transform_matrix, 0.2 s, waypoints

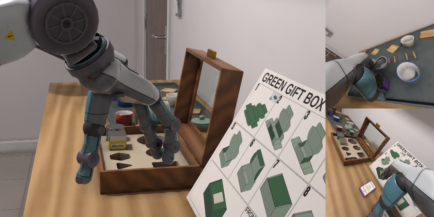R 647 -565 165, 0 0 -100, 85 53 0, 119, tips 21 -14 152, 30 130 154, 6 130 155. L 709 470 52, 0 0 -100, -88 -48 0, 34, tips 21 -20 153, 22 -95 155, 9 -54 92. Base. Camera 582 -1235 423, 17 95 -26, 98 -17 1
right matrix: -0.529 0.849 -0.003 0.647 0.849 0.529 -0.002 -0.565 0.000 -0.004 -1.000 0.165; gripper: 0.119; thumb: 0.021 -0.014 0.152; index: 0.030 0.130 0.154; middle: 0.006 0.130 0.155
left matrix: 0.478 -0.879 -0.003 0.709 -0.879 -0.478 0.002 0.470 -0.003 0.001 -1.000 0.052; gripper: 0.034; thumb: 0.021 -0.020 0.153; index: 0.022 -0.095 0.155; middle: 0.009 -0.054 0.092
base: 0.000 0.000 0.000

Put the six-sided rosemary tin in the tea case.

right matrix: -0.529 0.849 -0.003 0.647 0.849 0.529 -0.002 -0.565 0.000 -0.004 -1.000 0.164; thumb: 0.021 -0.013 0.152
left matrix: 0.478 -0.878 -0.003 0.709 -0.878 -0.478 0.002 0.470 -0.003 0.001 -1.000 0.052; gripper: 0.010; thumb: 0.022 -0.034 0.152; index: 0.023 -0.078 0.153; middle: 0.009 -0.054 0.089
base: 0.000 0.001 0.000
